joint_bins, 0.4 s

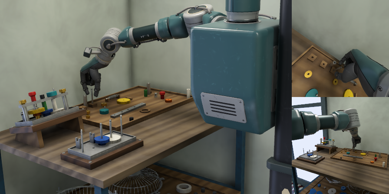R joints 94 29 -112 51 -93 43 -151, 776 -217 63, 0 0 -100, 100 -1 0, 16, tips 15 25 124, 15 68 125, 6 43 74, -10 40 66, -21 39 60. Torso joints 631. Camera -471 956 518, 62 -74 -27, -77 -64 -3

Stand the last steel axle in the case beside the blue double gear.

129 130 127 131 127 128 130 16 128 134 128 128 122 129 128 128 128 128 128 128 128 128 128 128
